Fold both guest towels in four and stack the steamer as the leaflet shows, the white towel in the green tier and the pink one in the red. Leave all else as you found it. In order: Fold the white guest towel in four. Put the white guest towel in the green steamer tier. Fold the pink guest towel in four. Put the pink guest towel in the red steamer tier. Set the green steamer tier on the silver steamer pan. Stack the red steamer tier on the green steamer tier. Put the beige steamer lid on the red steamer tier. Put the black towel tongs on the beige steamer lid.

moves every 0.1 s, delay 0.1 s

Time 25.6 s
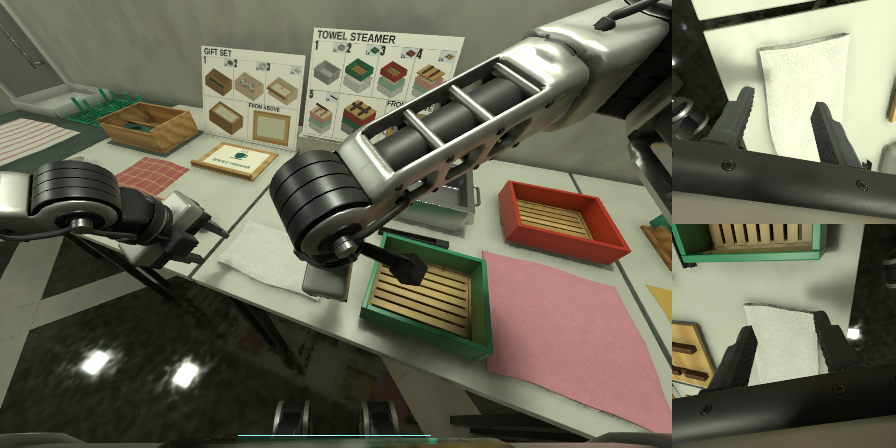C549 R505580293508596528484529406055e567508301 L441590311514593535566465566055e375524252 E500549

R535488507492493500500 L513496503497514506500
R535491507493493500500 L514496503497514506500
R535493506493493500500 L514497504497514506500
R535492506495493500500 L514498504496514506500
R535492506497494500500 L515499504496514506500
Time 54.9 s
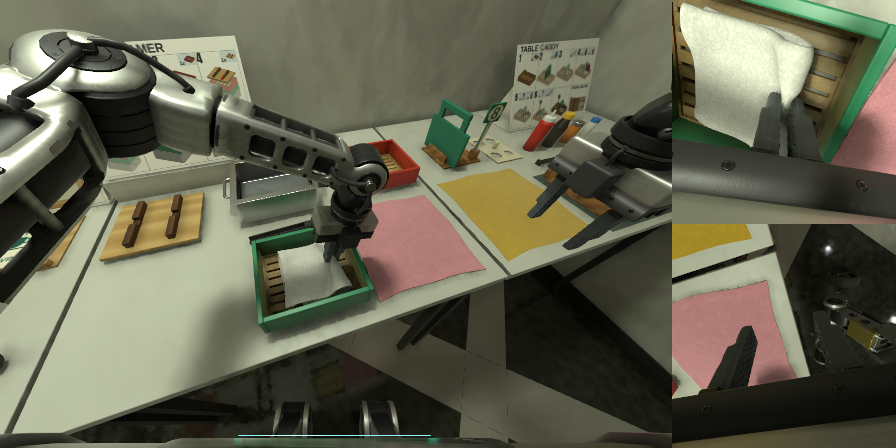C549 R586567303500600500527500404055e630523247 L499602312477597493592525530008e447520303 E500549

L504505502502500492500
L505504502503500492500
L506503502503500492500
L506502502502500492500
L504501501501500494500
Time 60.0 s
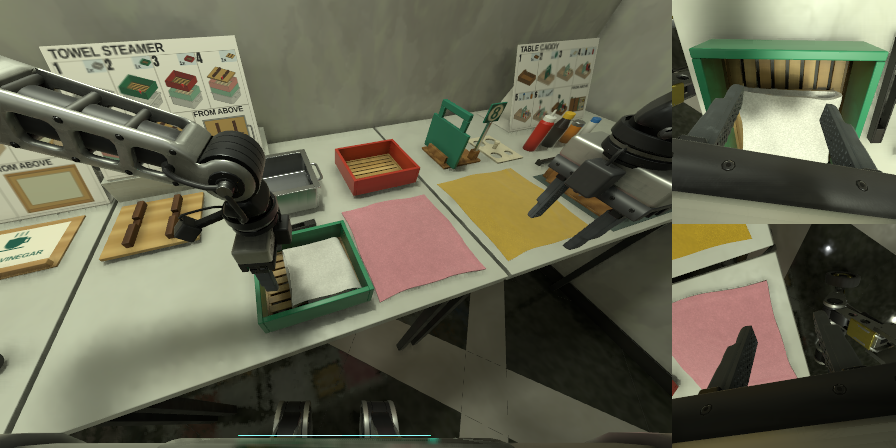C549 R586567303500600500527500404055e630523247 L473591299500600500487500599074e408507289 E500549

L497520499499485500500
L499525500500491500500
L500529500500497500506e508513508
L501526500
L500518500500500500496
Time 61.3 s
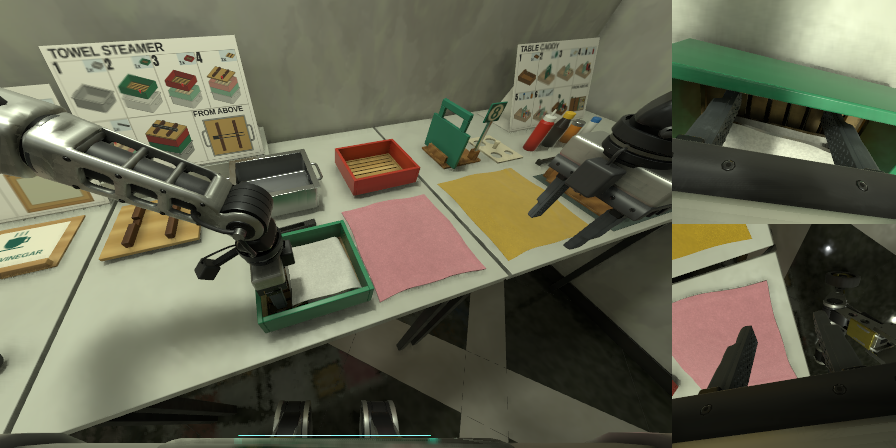C549 R586567303500600500527500404055e630523247 L472608299500600500469500595076e410516293 E500549

L505499502
L507500502
L507500502
L507500502
L507500502
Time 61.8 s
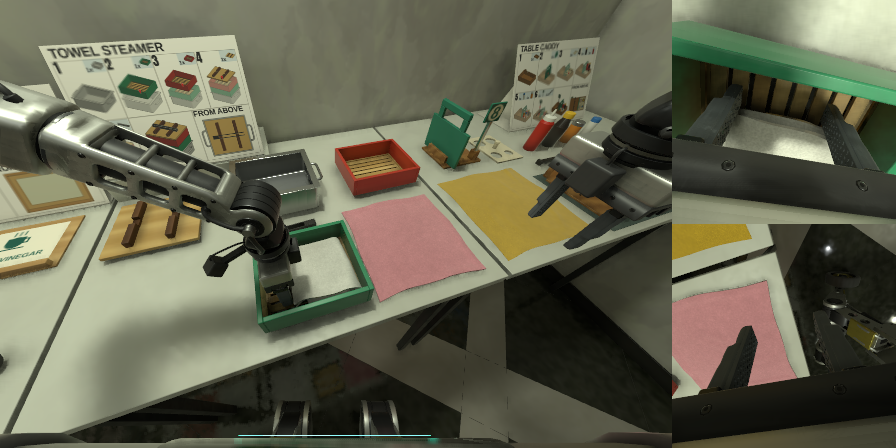C549 R586567303500600500527500404055e630523247 L475608300500600500469500595076e413516295 E500549

L507501502
L507500502
L506499502
L505500502
L504500501
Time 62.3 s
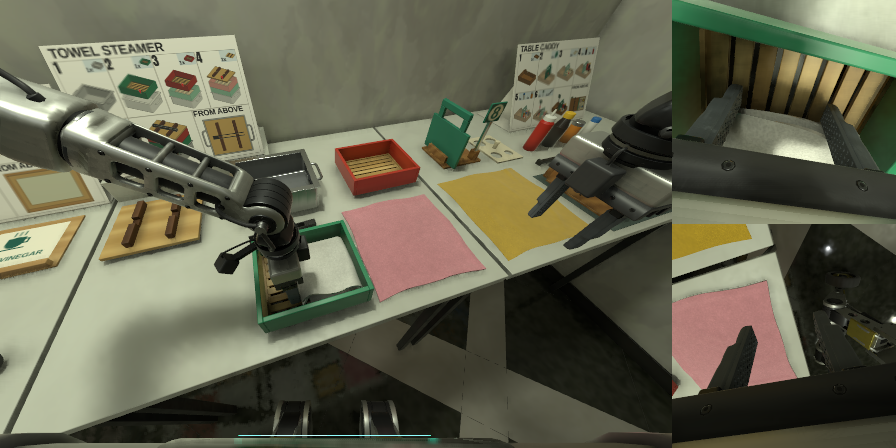C549 R586567303500600500527500404055e630523247 L479608301500600500469500595076e416516296 E500549

L502500501
hold
hold
L496500499
L492500497
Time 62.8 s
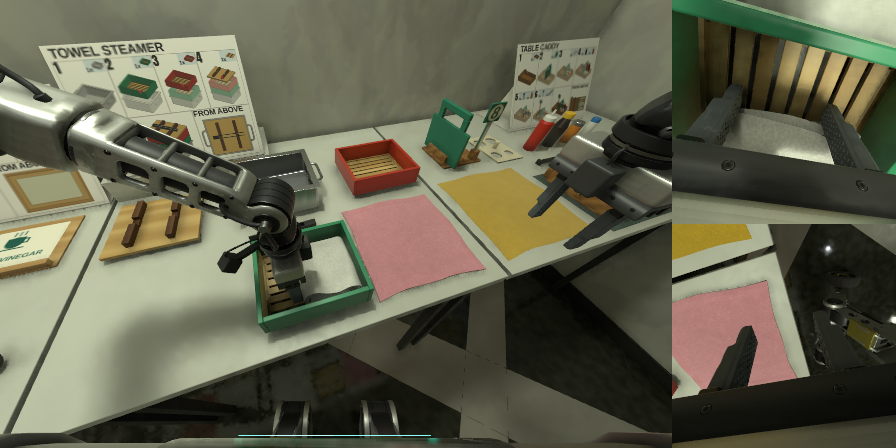C549 R586567303500600500527500404055e630523247 L479608302500600500469500595076e417517297 E500549

L490500497
L490500497
L489500497
L490499496500500500503
L493494498500500500503
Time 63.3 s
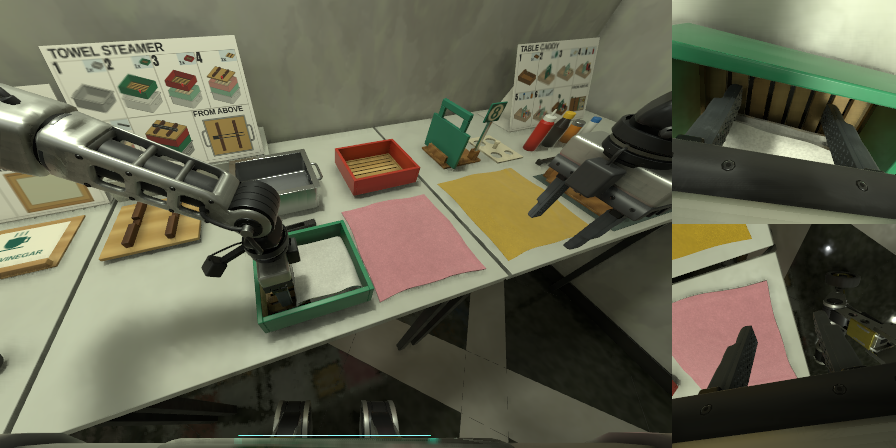C549 R586567303500600500527500404055e630523247 L474608300500600500469500595078e412516294 E500549

L496488499500500501490
L497480499e496485494
L498475500500500500489e495483493
L501473502e495484493
L504473505500500500495
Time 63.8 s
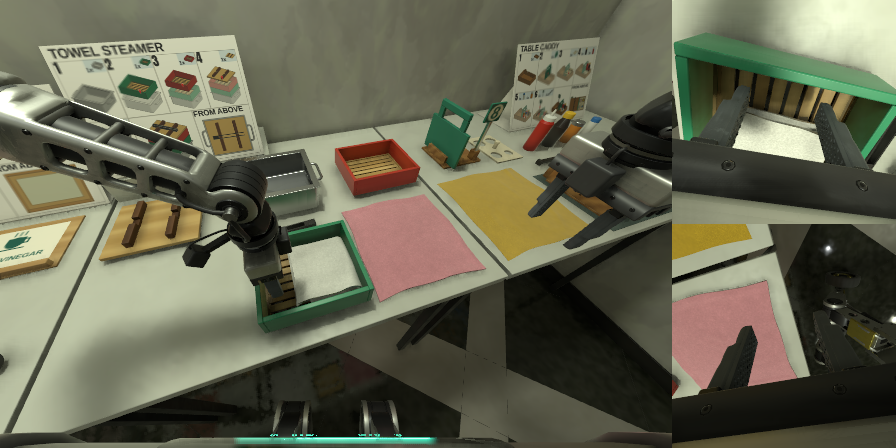C549 R586567303500600500527500404055e630523247 L472598299500600500469500595063e409511291 E500549

L506475508
L508478509500500500497
L508483507
L506488506
L503494503
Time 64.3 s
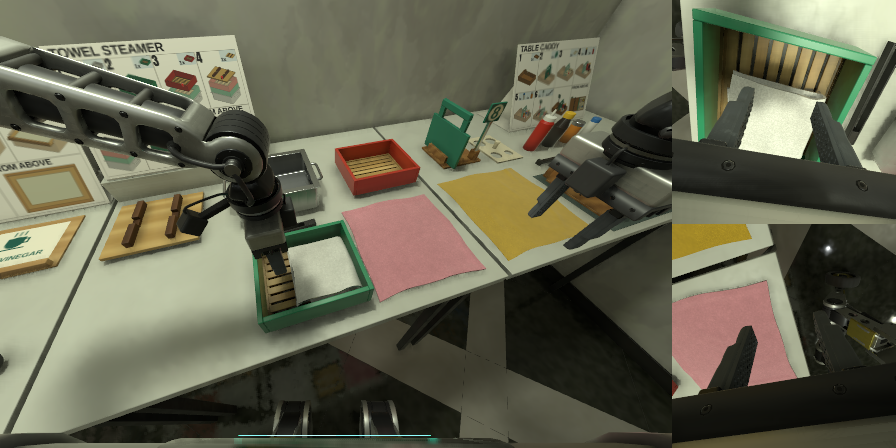C549 R586567303500600500527500404055e630523247 L475586303500600500469500595055e409504289 E500549

hold
hold
hold
R497501508 L505500504
R494501517500499500500 L510500509
R492503526 L515501515
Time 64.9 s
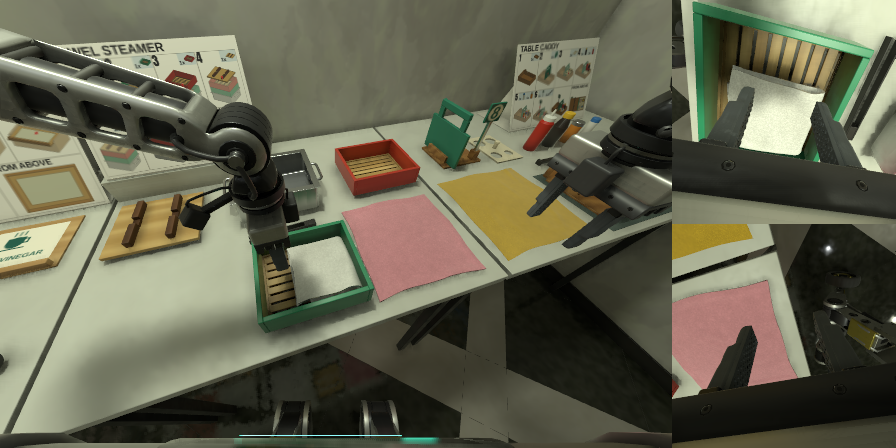C549 R585567305500600500527500404055e629522248 L477585305500600500469500595055e411504290 E500549

R490505532500499500503 L519501518500500500503
R489507534500498500500 L521500520
R489508534500498500495 L521500522500499500495
R490509533501499500500 L520500522
R490509533501499500500e484495526 L519501521500500500496e522502508
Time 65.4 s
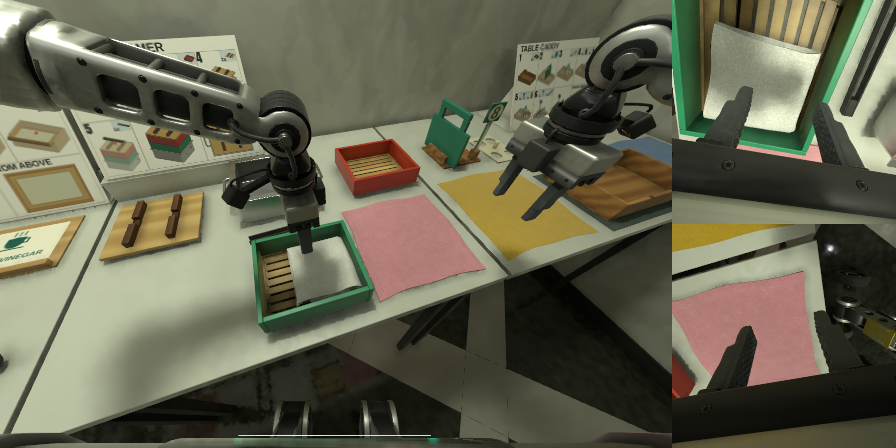C549 R580570321500600499529499404053e623519264 L487585315500600500468500595056e422506296 E500549

R489511533501498500500 L519500521
R488513532 L519500523
R489514531500499500500 L519501523
R490513532500499500503 L519502523
R490515531501499500500 L518504523
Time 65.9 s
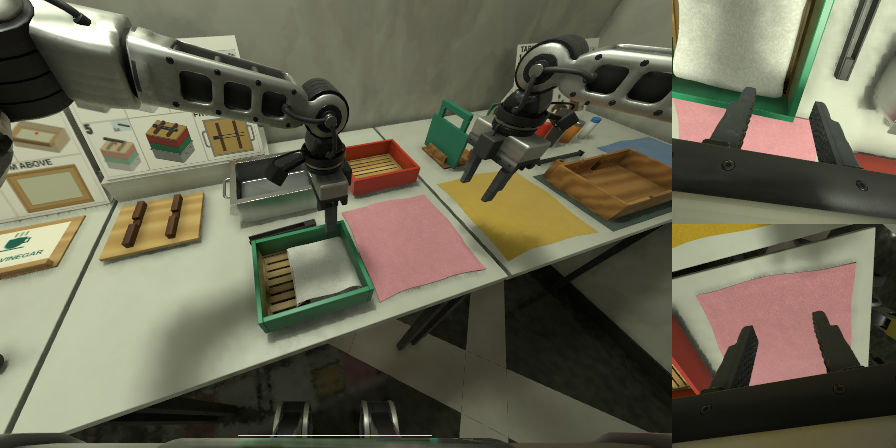C549 R574577339500600499532499405053e613519279 L497586327500600499468500595052e434509300 E500549

R490517530501500500496 L517507523501499499503
R490519528 L517510523
R490521527 L516511524500500500496
R490523526 L515513524
R491524524 L514513522
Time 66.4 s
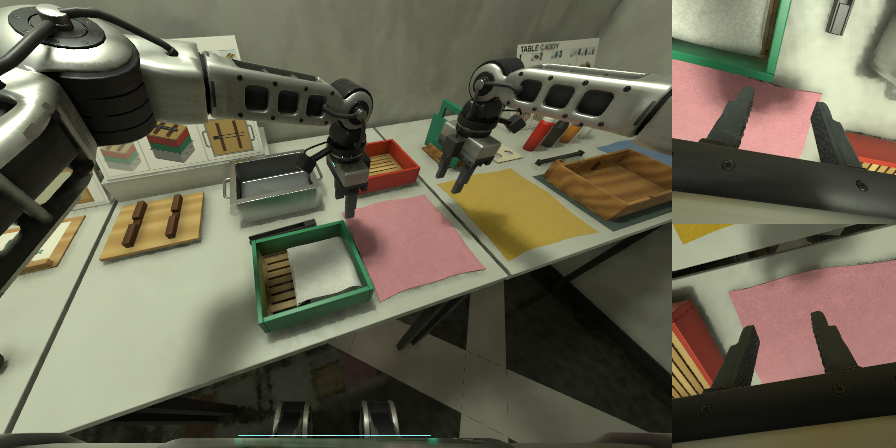C549 R568587356500600499532499405050e599524291 L507590340500600499468501595052e448517303 E500549

R493519519 L510511517
R495513513 L507509512
R497506507 L504505506
L501501502501500500503
R500500500
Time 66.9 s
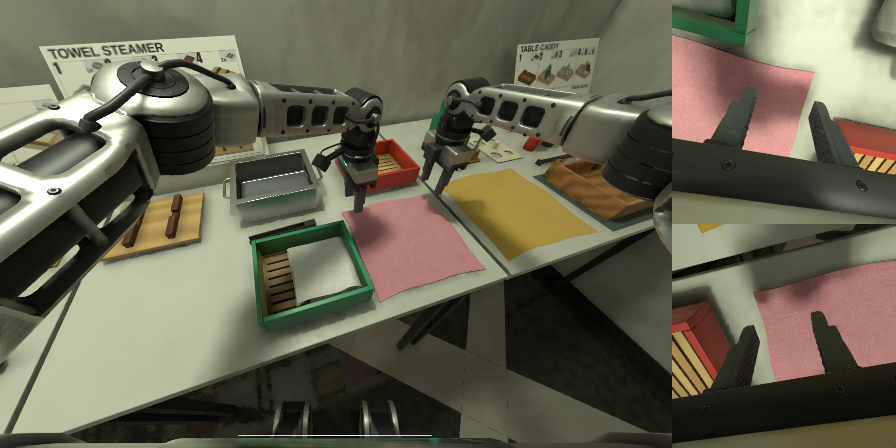C549 R564596365500600500532500405050e588530298 L512595348500600499468501595051e459524302 E500549

L500500500501500500496
hold
hold
L500499500500500500506
hold
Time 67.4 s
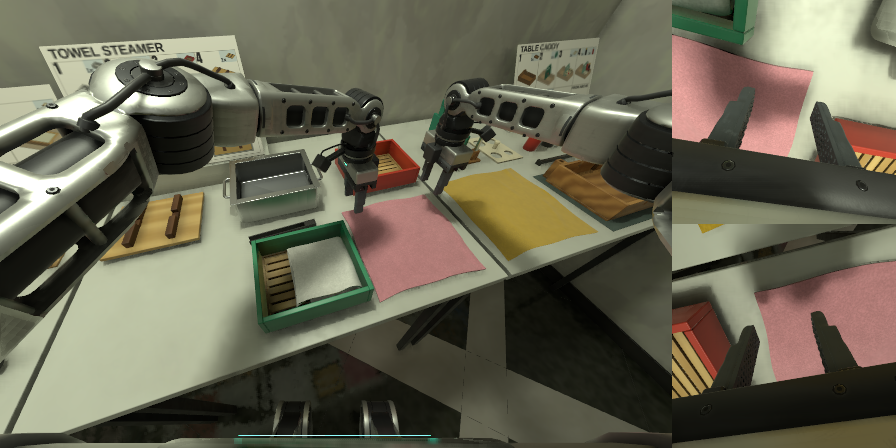C549 R564596365500600500532500405050e588530298 L512595348500600500468499595054e459524303 E500549

L500500500
L500501500
R501504500 L500505500
R501509500 L501509500
R501515501 L501515500
